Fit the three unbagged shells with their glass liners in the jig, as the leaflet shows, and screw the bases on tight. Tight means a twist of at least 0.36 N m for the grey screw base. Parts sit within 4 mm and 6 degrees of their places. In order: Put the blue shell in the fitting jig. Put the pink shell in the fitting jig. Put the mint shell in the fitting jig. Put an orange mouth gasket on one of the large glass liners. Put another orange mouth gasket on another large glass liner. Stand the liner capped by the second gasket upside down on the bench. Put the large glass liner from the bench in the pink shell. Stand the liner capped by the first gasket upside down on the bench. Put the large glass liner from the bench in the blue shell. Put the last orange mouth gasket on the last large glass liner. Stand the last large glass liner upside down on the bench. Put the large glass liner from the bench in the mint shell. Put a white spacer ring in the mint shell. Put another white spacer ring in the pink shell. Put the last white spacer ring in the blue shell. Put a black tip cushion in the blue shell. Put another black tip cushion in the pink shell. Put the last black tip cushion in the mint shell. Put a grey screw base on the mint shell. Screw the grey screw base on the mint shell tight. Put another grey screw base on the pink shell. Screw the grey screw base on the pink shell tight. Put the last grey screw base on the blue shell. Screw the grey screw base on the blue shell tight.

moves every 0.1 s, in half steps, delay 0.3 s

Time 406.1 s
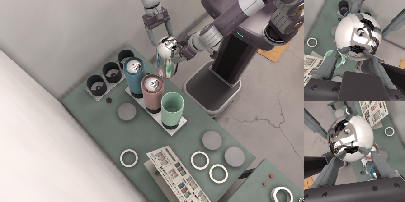C569 R502732404525587458415500448075e535646463 L517733388459588525553501585074e596648400

B510514500
B510514500
B510513500
B510513500
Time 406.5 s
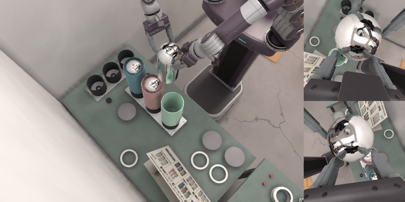C569 R502732396525587458414500448075e536646456 L518733380459588525553500585074e596648392

B509513500
B509512500
B509512500
B509512500
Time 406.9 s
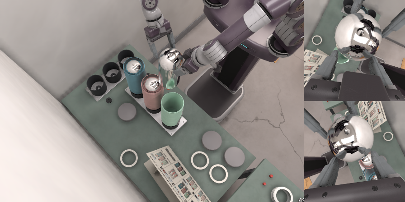C569 R503732389525587458414500448075e537646449 L519733373459588525553500585074e597648385

B508511500
B508510500
B508510500
B507510500
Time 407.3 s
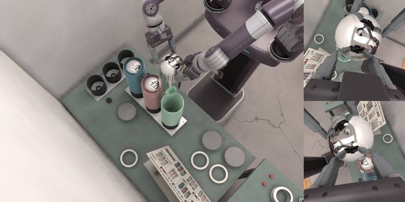C569 R504732383525587458414500448075e538646442 L520733367459588525553501585074e598648379

B506509500
B506509500
B506508500
B506507500
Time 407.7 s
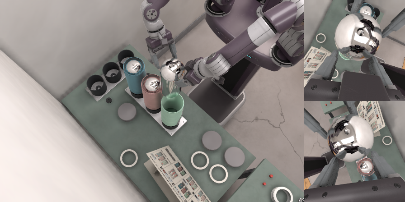C569 R505732377525587458414500448075e539646437 L520733361459588525553500585074e599648373

B505506500
B504506500
B504505500
B503505500
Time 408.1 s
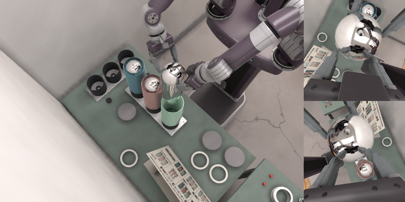C569 R506732373525587458414499448075e539646433 L521733357459588525553500585074e599648369

B503504500
B502503500
B502502500
hold
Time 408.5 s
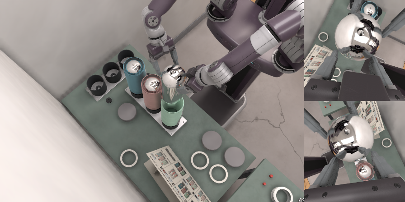C569 R506732370525587458414500448075e540646430 L522733354459588525553500585074e600648366

hold
hold
hold
hold
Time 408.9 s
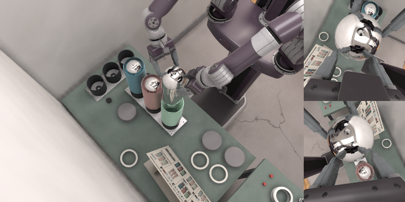C569 R506732369525587458414500448075e540646428 L522733353459588525553500585074e600648365

hold
hold
R513504491 L493502513
R513518491e497522495 L493514513e493522499
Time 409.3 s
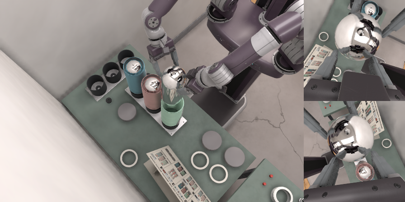C569 R506732369525587458414500448075e540646428 L522733353459588525553501585074e600648365

R513534491e497540495 L495530512e495540498
R513546491e495548494 L495544512e495550498
R513550491e494548492 L493548513e489548497
R513546491e495546494 L495544512e492546497
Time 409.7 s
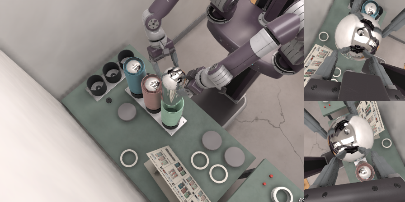C569 R506735369525587458414500448075e540647428 L522736353459588525553501585074e600649365

R513540491e497546495 L493538513e495546498
R513540491e497546495 L495536512e496546500
R514540493e497546495 L496536513e496546500
R513530491e501544497 L494526514e498544501
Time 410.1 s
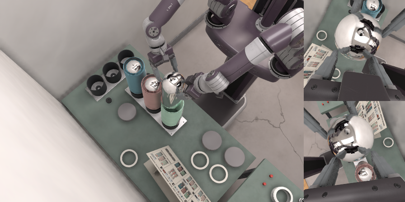C569 R506745369525587458414499448075e539657428 L522746353459588525553500585074e599659364

R512514492 L493510513
hold
hold
hold
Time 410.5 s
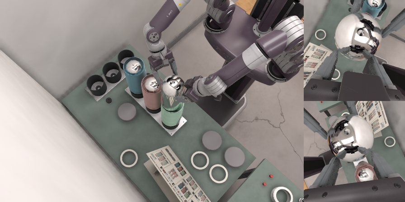C569 R506753369525587458414500448075e540666428 L522754353459588525553500585074e600668365

hold
R513502491e498508496 L495500512e495510498
R513512491e498518496 L495510512e495520498
R513526491e497534495 L495524512e495534498
R512540492e497544495 L493538513e493544499
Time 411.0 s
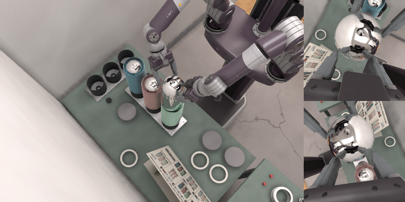C569 R506753369525587458414500448075e540667428 L522754353459588525553501585074e600668365

R512552492e494550492 L493550513e489550497
R512552492e494548492 L493550513e489550497
R513544491e496544493 L495542512e492546497
R513538491e497544495 L495536512e495544498
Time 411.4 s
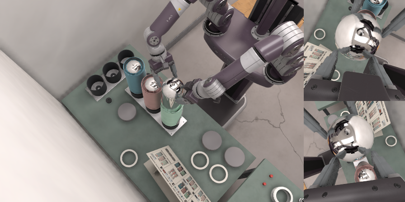C569 R506760369525587458414500448075e540673428 L522761353459588525553501585074e600674365

R513536491e497544495 L495534512e495544498
R512534492e498544496 L493532513e496544500
R512522492e502536499 L493518513e499536503
hold
